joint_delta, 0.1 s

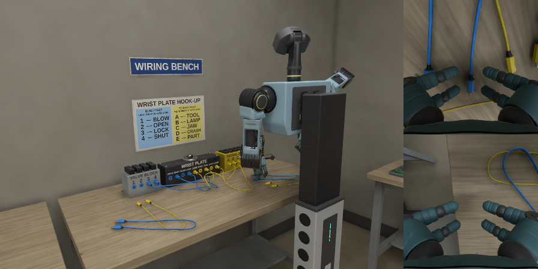R joints -5 112 -43 132 78 -44 -52, 242 -390 113, -8 0 -100, 0 100 1, 34, tips 19 -25 110, 19 25 109, -19 26 110, -19 -25 109. L joints 6 -2 -51 93 7 -97 22, 299 -51 16, -4 -7 -100, -87 50 0, 34, tips 19 25 109, 19 -25 109, -19 -25 110, -19 25 109. Torso joints 860. Base. Camera -768 1063 574, 82 -55 -19, -56 -83 -3

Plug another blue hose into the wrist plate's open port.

R500500500500500500500499t500499500i500500500m500500500r500499500 L500500499493500506498499t500498500i500502500m500502500r500498500 B500500500
